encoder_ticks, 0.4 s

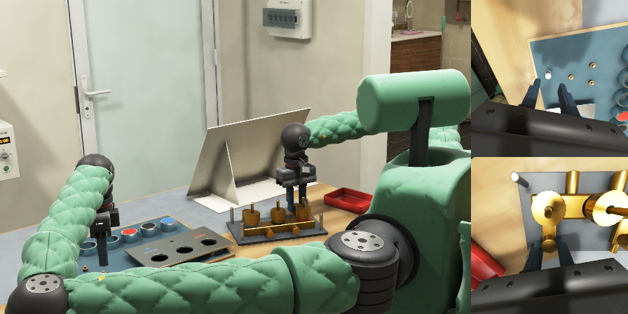R joints 118 73 -111 137 -81 88 -87, 519 -323 51, 0 0 -100, 50 87 0, 27. L joints 96 56 -85 113 96 -97 105, 709 270 88, 0 0 -100, 74 -68 0, 35. Torso joints 510. Camera -335 1214 737, 55 -79 -29, -83 -56 -3
3385,2874,782,3606,1126,3045,1053,27,3135,2683,1076,3331,3142,945,3242,35,510

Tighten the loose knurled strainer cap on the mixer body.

3403,2873,766,3607,1130,3041,1352,22,3136,2682,1077,3330,3143,944,3242,35,508
